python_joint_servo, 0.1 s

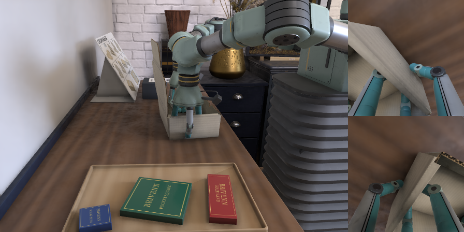R joints 96 21 -101 81 -114 98 119, 563 -101 22, -1 -1 -100, 1 100 -1, 9, tips 0 -15 145, 8 9 142, -6 10 141. L joints 107 19 -122 81 -91 80 121, 566 121 22, 0 0 -100, 0 100 0, 9, tips 0 17 145, 6 -7 142, -8 -7 142. Torso joints 307. Base. Camera 681 941 370, -8 -94 -34, -100 9 1
right.servo_j([1.667, 0.370, -1.767, 1.417, -1.985, 1.718, 2.082])
right.gripper.move(0.009)
right.move_thumb(0.000, -0.015, 0.145)
right.move_index(0.008, 0.009, 0.142)
right.move_middle(-0.006, 0.010, 0.141)
left.servo_j([1.867, 0.336, -2.134, 1.422, -1.595, 1.389, 2.105])
left.gripper.move(0.009)
left.move_thumb(0.000, 0.017, 0.145)
left.move_index(0.006, -0.007, 0.142)
left.move_middle(-0.008, -0.007, 0.142)
torso.move(0.307)
base.move(0.000, 0.000, 0.000)

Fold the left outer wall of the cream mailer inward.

right.servo_j([1.682, 0.373, -1.764, 1.431, -1.981, 1.729, 2.082])
right.gripper.move(0.021)
right.move_thumb(0.000, -0.026, 0.146)
right.move_index(0.018, 0.014, 0.144)
right.move_middle(-0.019, 0.014, 0.144)
left.servo_j([1.886, 0.344, -2.131, 1.450, -1.594, 1.397, 2.117])
left.gripper.move(0.023)
left.move_thumb(0.000, 0.028, 0.145)
left.move_index(0.020, -0.014, 0.144)
left.move_middle(-0.019, -0.012, 0.144)
